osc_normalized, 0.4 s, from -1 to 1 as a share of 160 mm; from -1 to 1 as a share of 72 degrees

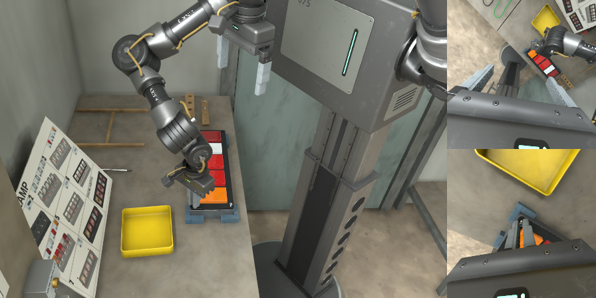R 347 -149 71, 0 0 -100, 20 -98 0, 8. L 314 -39 541, 0 0 -100, 0 -100 0, 110. Base. Camera 795 490 967, -49 -57 -66, -79 61 6

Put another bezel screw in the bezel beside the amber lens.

[0.001, -0.003, -0.012, 0.000, 0.000, 0.000, 0.58, 0.000, 0.000, 0.000, 0.000, 0.000, 0.000, -1.00, 0.000, 0.000, 0.000]
